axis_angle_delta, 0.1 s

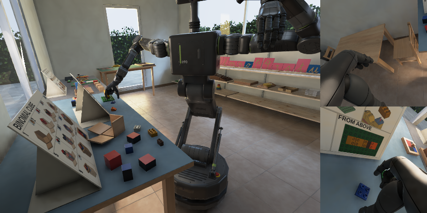R 146 -626 786, 0 0 -100, 44 -90 0, 52, tips 15 0 125, 15 91 125, 6 44 74, -10 40 66, -21 39 59. L 375 341 1128, 0 0 -100, -100 0 0, 96, tips 15 12 123, 21 -106 124, 4 -106 125, -13 -107 122, -28 -104 102. Base. Camera 1079 309 1146, -82 -45 -34, -46 89 -6

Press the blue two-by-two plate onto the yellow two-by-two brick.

right position: -0.1 0.0 -1.2; rotation: 0.00 -0.05 1.00 0.3; gripper: 3.7; thumb: 0.0 1.1 -1.1; index: 0.1 -1.2 -1.6; middle: 0.0 0.0 0.0; ring: 0.0 0.0 0.0; little: 0.1 0.0 0.0
left position: 0.0 0.0 0.0
base: 0.0 0.0 0.0
